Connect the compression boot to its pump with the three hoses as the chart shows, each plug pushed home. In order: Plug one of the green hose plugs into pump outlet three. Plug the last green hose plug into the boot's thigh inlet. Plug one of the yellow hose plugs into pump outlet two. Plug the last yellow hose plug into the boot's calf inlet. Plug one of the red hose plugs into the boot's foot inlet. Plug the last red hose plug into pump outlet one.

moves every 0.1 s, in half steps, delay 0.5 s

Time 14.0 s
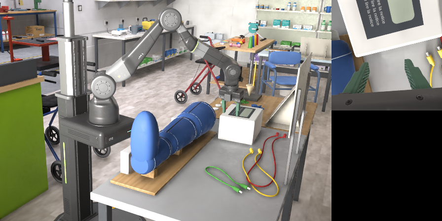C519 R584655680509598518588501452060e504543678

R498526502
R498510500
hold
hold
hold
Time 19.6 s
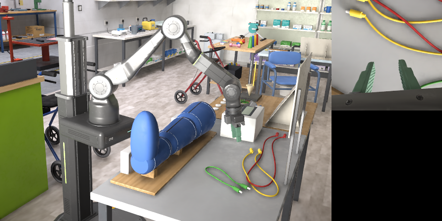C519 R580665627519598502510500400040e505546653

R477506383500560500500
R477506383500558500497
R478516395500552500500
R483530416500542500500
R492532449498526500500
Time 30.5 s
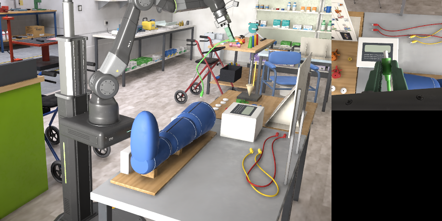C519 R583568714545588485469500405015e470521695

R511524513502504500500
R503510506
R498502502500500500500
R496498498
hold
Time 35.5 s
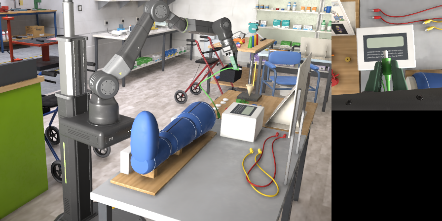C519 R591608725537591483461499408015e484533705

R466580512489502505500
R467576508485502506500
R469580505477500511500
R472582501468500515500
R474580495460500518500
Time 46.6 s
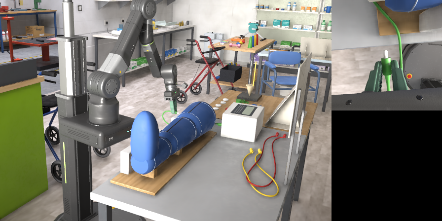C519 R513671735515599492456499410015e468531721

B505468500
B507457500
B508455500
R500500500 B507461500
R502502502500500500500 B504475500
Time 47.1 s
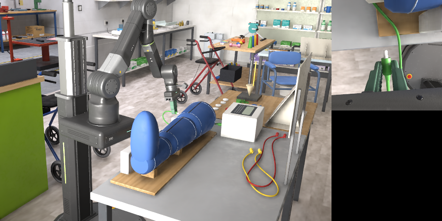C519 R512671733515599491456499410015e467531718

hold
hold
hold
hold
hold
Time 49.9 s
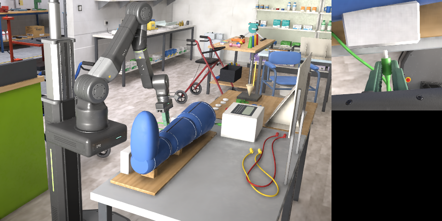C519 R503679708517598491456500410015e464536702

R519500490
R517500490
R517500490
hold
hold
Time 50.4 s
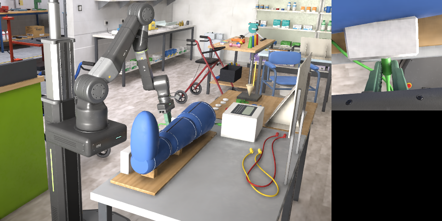C519 R507679706520597491456500410015e467536700

R509500495
R504500496
R500500498
R498500498498500500514
R498500498498500500511
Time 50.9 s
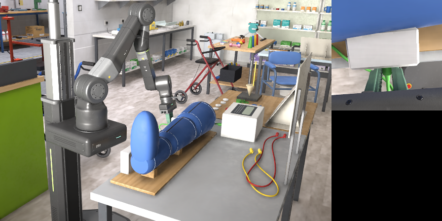C519 R508679705519598491456500410015e468536700

hold
hold
hold
hold
hold
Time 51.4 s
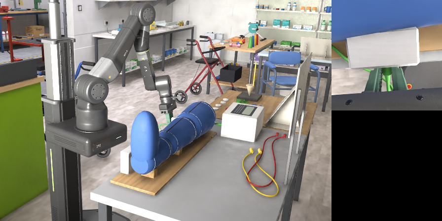C519 R508679705520598490456500410015e467536700

hold
R494486501502500500500
R490472503502500502500
R486448500502500504500
R487426494503500506500
R501414476
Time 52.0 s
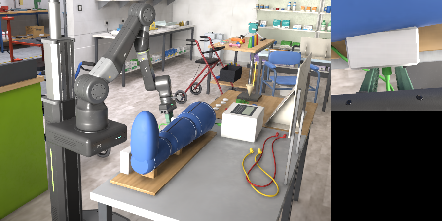C519 R508679705520597490456499410026e467536700

R519412454500498502500
R536416434500496500500
R543420422500496500500
R548426417498496500500
R552434413498496498500
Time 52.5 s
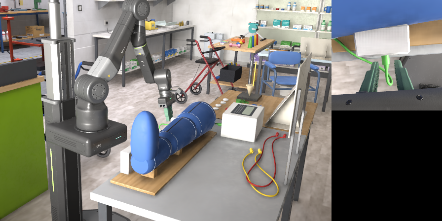C519 R506666705517598492456500410026e456525690

R557444408498496498500
R559454402496496498500
R562468398496496498500
R564478397498496498500
R566490393498494498500
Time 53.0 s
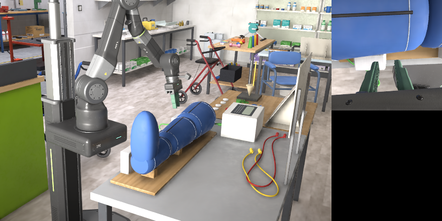C519 R516644685517598493460500408026e449516670

R567496391496494496500
R564500393
R564500393498496498500
R564502393498494498500
R564504395498494498500
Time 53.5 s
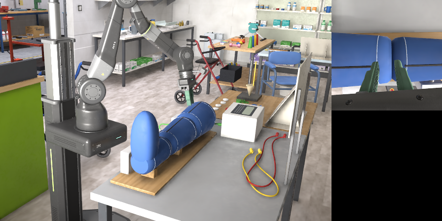C519 R533635659519598493464501407026e454516659

R562508396498496498500
R562514396498496496500
R560520398498496496500
R560528398498496498500
R559536402498496498500
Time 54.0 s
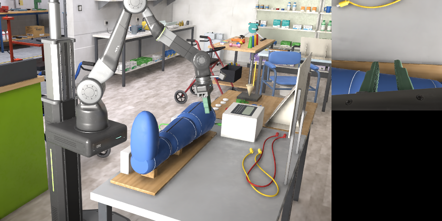C519 R551635629521598493469500405026e468522649

R557544408498494496500
R553550409498494496500
R551556409498496498500
R551556409498496498500
R551554409498496496500
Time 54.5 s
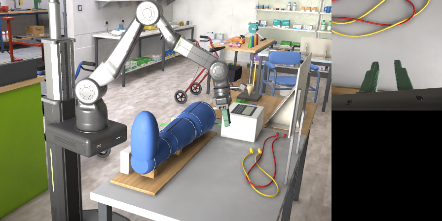C519 R568641601523597494473500404026e485535635

R553554407498496496500
R555556408498496496500
R547560425
R534562449498498498500
R519550476
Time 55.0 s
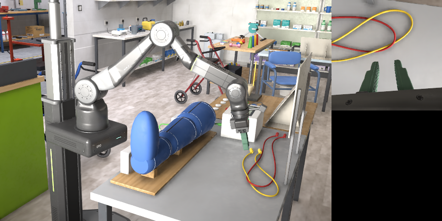C519 R583655576525597494478500403026e499556619

R505534491
R498514498
hold
hold
hold
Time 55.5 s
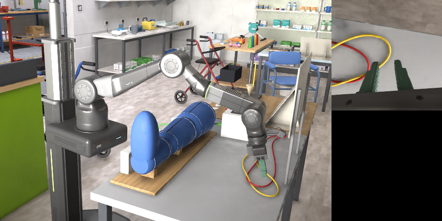C519 R595672556527596495481500402026e508582609

hold
hold
R498498502
R498498504
hold
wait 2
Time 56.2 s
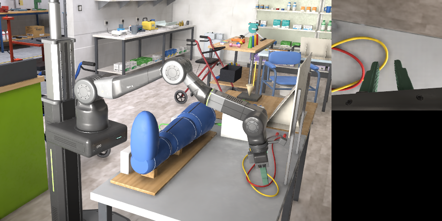C519 R595675556527596494481499402026e509583608

R500510500500506500500
R502522500500512500500
R506538499500520500500
R510546497500524500500
R510548499500516500500
R508536499500506498500
R504522498
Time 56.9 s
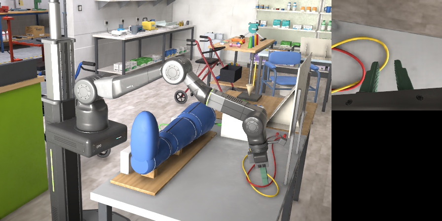C519 R596677556527596493478499403026e510585609

R502514500
hold
hold
R498498500500500500474
hold
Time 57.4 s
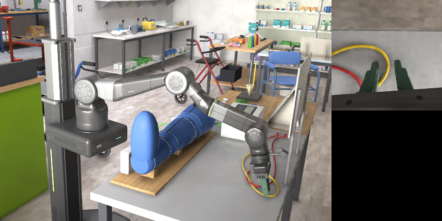C519 R598688555526596490465500406026e512595609

hold
hold
hold
hold
hold
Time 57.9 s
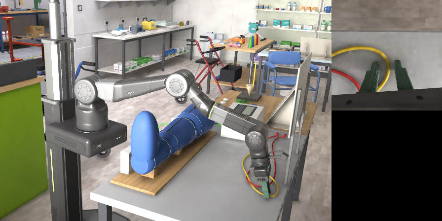C519 R599690555526596490465500406026e513596609

hold
R494486497
R493472493
R489450489498500498500
R485434486
R481422486498502496500
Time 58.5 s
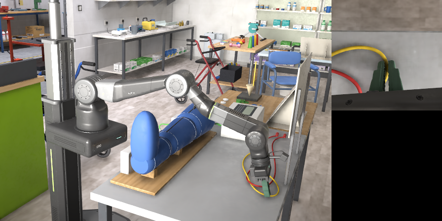C519 R599690555526596490465500406005e513596609

R481420486
R483414486498500496500
R483410488498500496500
R481408490498500496500
R479406494499500494500
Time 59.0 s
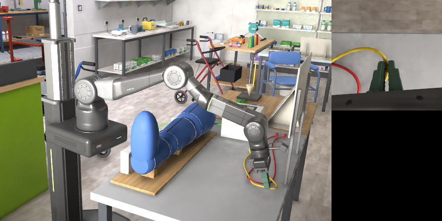C519 R596676553528595489464500407005e509584608

R476402495499502494500
R476400497497502494500
R476402497497500494500
R474402497499500494500
R474402497499502494500
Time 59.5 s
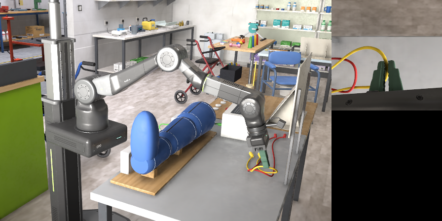C519 R592652549532594488464500407005e501567609

R476402499497502494500
R476402501496500496500
R474402501498500496500
R472404503499502494500
R471404505497502494500
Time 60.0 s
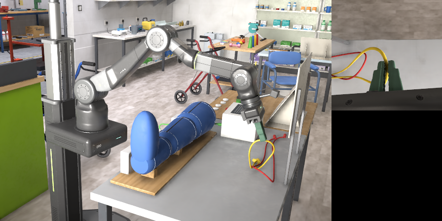C519 R585625548538591485463500407005e491550612

R469404507497500494500
R467404508499500494500
R465406508498502496500
R467406510498502496500
R469404511499500494500
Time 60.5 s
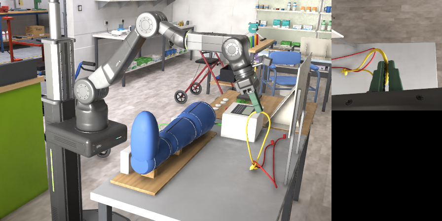C519 R579599549543589482462500407005e480537616

R469402509497500494500
R473408509
R477416511498500496500
R481436508498500496500
R483454504
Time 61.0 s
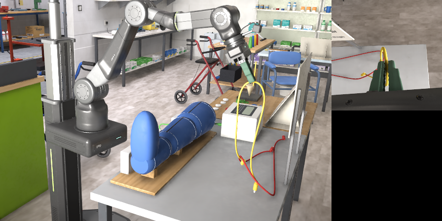C519 R570573551547586480461500408005e469528621

R490478503
hold
R498498502
hold
hold
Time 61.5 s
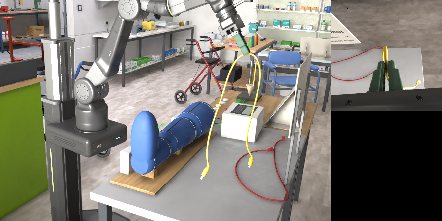C519 R564553553550584479461500408005e465525623

hold
hold
hold
hold
hold
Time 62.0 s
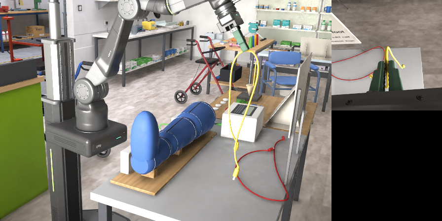C519 R564553553550584479461500408005e464524623

hold
hold
hold
hold
hold
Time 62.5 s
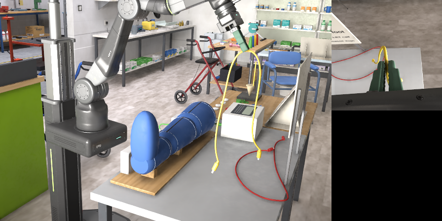C519 R564553553550584479461500408005e464524623

hold
hold
hold
hold
hold
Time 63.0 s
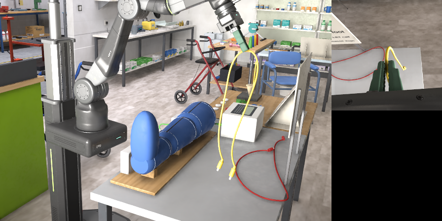C519 R564553553550584479461500408005e464524623

hold
hold
hold
hold
hold
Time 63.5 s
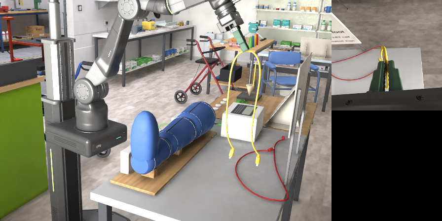C519 R564553553550584479461500408005e464524623

hold
hold
hold
hold
hold
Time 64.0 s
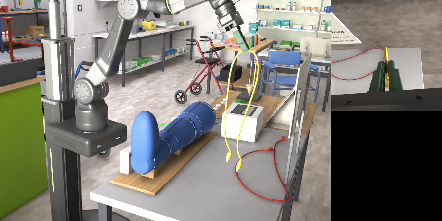C519 R564553553550584479461500408005e464524623

hold
hold
hold
hold
hold
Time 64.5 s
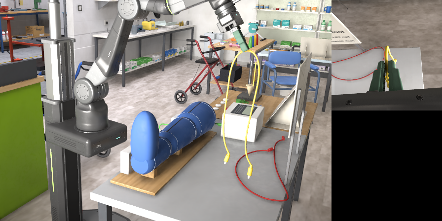C519 R564553553550584479461500408005e464524623

hold
hold
hold
hold
hold
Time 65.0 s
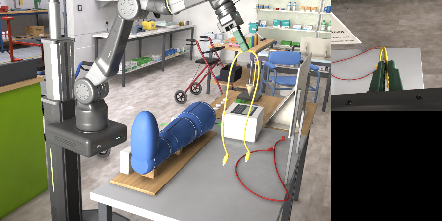C519 R564553553550584479461500408005e464524623

hold
hold
hold
hold
R496504518
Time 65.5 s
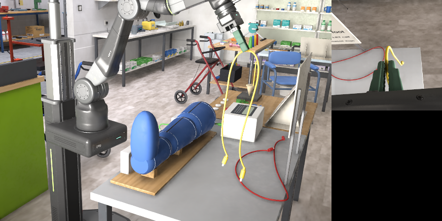C519 R564553553550584479461500408005e464524623

R494510540
R491518565
R489524583500498500500
R487526595
R485526597500498502500
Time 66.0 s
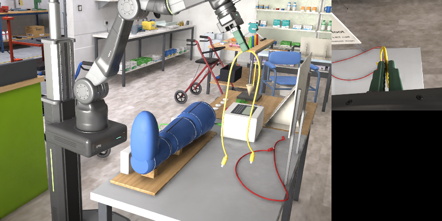C519 R564554555550584479461500408005e464524624

R487526597502498502500
R487528593
R490534589502498500500
R493538584502496502500
R496544572
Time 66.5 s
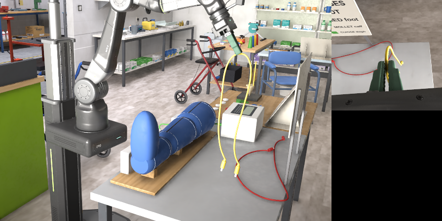C519 R562560577550584479462499407005e452516636

R497550562502498502500
R496552554502498502500
R497556544502498504500
R496564518502498504500
R493572487502498504500
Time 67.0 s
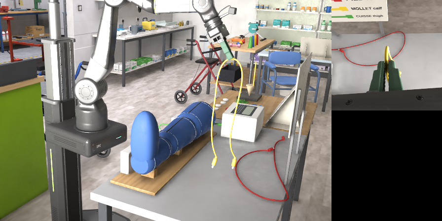C519 R560570600549585481464500407005e445513644

R491568453502498504500
R490562428502500504500
R491558418502500504500
R491556418502500504500
R489554418502500504500
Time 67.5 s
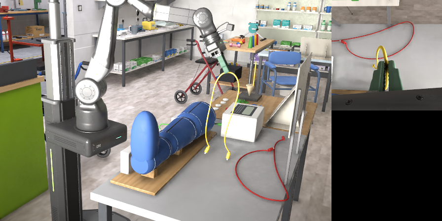C519 R560588608546587483466500406005e447514646

R487552416
R487556416500498504500
R489562418502498504500
R491566422502500504500
R492566425502500504500
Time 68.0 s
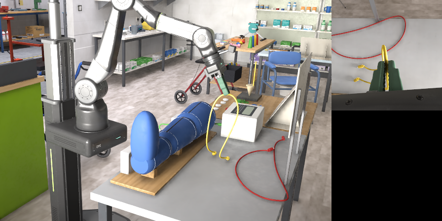C519 R558604587543589485466500406005e457518637

R494568429501500506500
R494568433499500506500
R495572435499500506500
R495574435501500506500
R495578439503500506500
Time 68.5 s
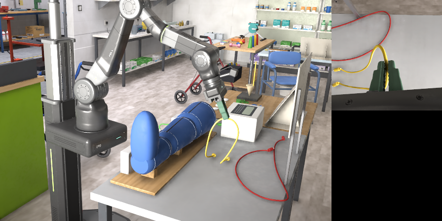C519 R555622564539591487467500405005e467526623

R493580441501500506500
R491580441501500506500
R493580441501500506500
R492582443501502506500
R492582445501500506500
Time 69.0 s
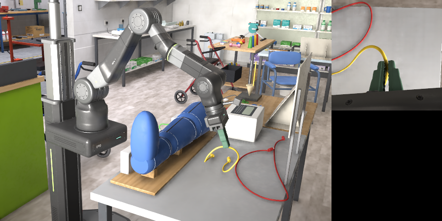C519 R554643546533594489468500405005e478539609

R494580443501500506500
R496576445501500506500
R497572455502500504500
R498564468500500502500
R498552480
